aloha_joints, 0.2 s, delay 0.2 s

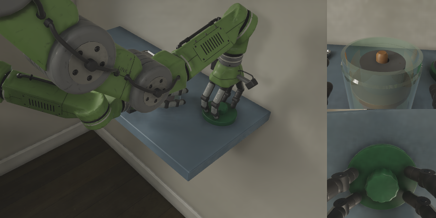R joints 1 32 6 64 45 -127 -132, 608 -205 890, 0 0 -100, -100 6 0, 56, tips 18 -36 147, 18 36 147, -18 36 147, -18 -35 147. L joints -52 -21 42 55 77 61 -8, 530 -48 916, 98 3 -19, 3 -100 0, 126, tips 19 74 147, 18 -74 146, -18 -74 146, -18 74 147. Torso joints 783. Base. Camera -22 -571 1446, 57 53 -63, 71 -70 4
[-0.900, -0.365, 0.741, 0.966, 1.346, 1.068, -0.141, 1.00, 0.019, 0.074, 0.147, 0.018, -0.074, 0.146, -0.018, -0.074, 0.146, -0.018, 0.074, 0.147, 0.015, 0.552, 0.105, 1.122, 0.790, -2.219, -2.308, 0.44, 0.018, -0.036, 0.147, 0.018, 0.036, 0.147, -0.018, 0.036, 0.147, -0.018, -0.035, 0.147, 0.783, 0.000, 0.000, 0.000]

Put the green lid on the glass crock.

[-0.900, -0.366, 0.742, 0.966, 1.347, 1.068, -0.141, 0.94, 0.019, 0.067, 0.147, 0.018, -0.067, 0.147, -0.018, -0.067, 0.147, -0.018, 0.067, 0.147, 0.015, 0.552, 0.105, 1.122, 0.791, -2.220, -2.307, 0.34, 0.018, -0.028, 0.147, 0.018, 0.029, 0.147, -0.018, 0.029, 0.147, -0.018, -0.027, 0.147, 0.783, 0.000, 0.000, 0.000]
